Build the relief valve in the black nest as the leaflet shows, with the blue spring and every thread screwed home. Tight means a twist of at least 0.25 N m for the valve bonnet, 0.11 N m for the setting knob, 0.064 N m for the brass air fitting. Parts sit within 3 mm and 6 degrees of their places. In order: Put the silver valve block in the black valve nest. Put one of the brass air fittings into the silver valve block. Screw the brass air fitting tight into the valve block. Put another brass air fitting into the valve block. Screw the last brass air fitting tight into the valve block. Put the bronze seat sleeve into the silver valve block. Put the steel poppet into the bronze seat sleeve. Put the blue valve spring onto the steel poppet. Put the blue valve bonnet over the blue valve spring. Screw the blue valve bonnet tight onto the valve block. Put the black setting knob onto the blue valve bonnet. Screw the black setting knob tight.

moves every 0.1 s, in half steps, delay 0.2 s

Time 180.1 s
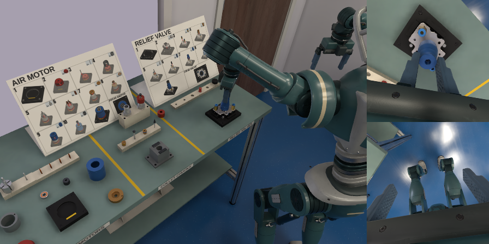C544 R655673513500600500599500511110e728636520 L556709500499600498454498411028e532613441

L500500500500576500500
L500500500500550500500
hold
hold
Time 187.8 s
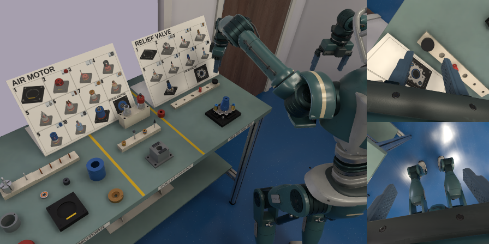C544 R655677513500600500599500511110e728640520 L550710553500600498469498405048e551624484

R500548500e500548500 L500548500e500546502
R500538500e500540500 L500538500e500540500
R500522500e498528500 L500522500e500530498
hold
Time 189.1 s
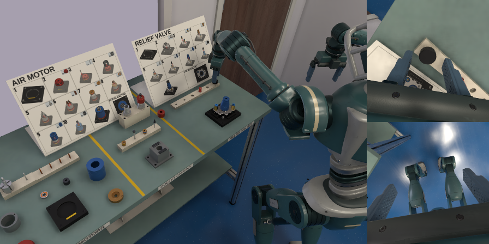C544 R655688513500600500599500511110e728651520 L550722553500600498469498405048e551636484

L500516500
L500510500
hold
hold
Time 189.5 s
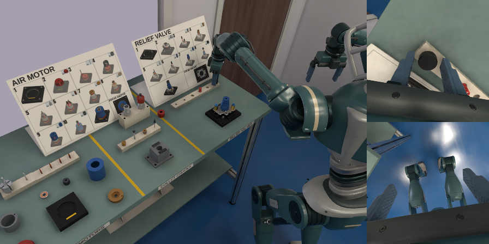C544 R655688513500600500599500511110e728651520 L550727553500600498469498405044e551638485

hold
L500500498500500500494
hold
L500500500500500500494
L500500500500500500494
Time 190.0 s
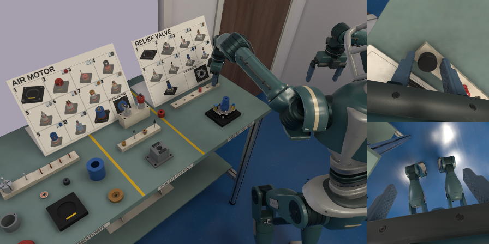C544 R655688513500600500599500511110e728651520 L550727553500600498469498405039e551638485

L500500500
L500500500500500500494
hold
L500500500500500500494
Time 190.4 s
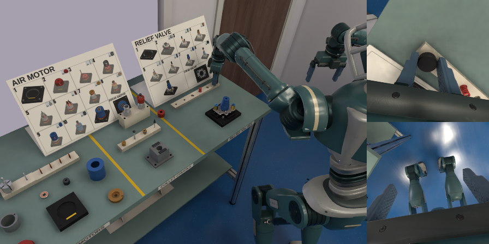C544 R655688513500600500599500511110e728651520 L550727553500600498469498405030e551638485

hold
L500500500500500500494
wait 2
L500488500
L500472500500498500500
L499460494500494500500
L501454486500490500500e487478476
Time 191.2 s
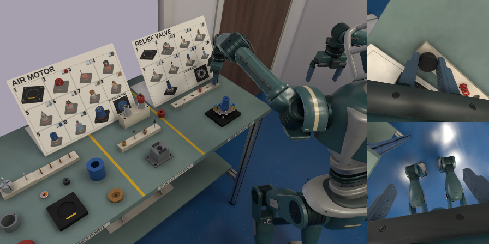C544 R655688513500600500599500511110e728651520 L550724553500600498470498405029e551637485

L503452478500486500500e479478468
L502454474500482500500
L504460468498478500500
L504470460498474500500
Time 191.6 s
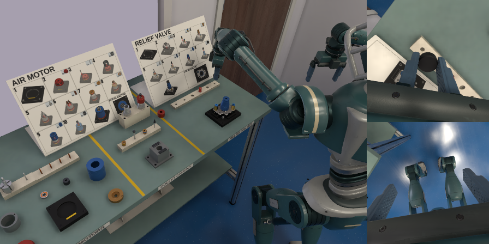C544 R655688513500600500599500511110e728651520 L550714549500600498479498402029e548631478

L505478454500472500500e484476457
L503480451500472500500e474484453
L503480451498474500500e472492452
L506480450498472500500
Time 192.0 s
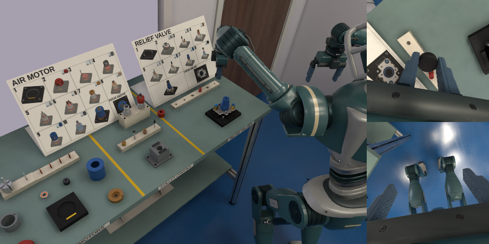C544 R655688513500600500599500511110e728651520 L551709539500600498499498400029e544626469

L508482450500472500500
L507480452500472500500
L506482450498472500500
L504482450498472500500e488490454
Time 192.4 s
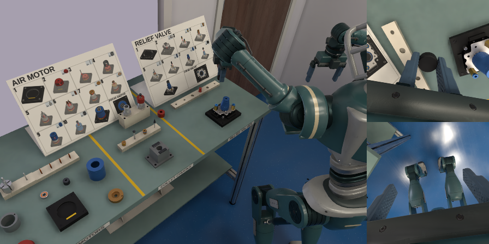C544 R655688513500600500599500511110e728651520 L552704529501600499520498402029e541622459

L505482452500472500500
L506482450500472502500
L506484450498472501500
L506488450498474500500
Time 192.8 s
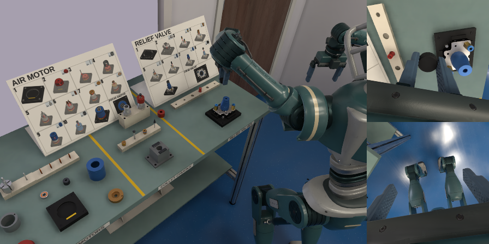C544 R655688513500600500599500511110e728651520 L553701518501600499540499409029e539620448

L506492448498476500500
L504496448500476500500e499488452
L505498446500476500500
L506500450498478500500
